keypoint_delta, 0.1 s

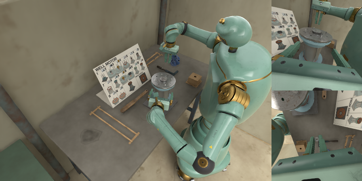R 210 712 1004, 0 100 0, -86 0 51, 15. L 146 753 738, 27 14 95, 96 0 -27, 108. Base. Camera 952, -1 70 71, 100 1 0

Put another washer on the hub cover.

R495488450497499503504499497 L500500500 B500500500
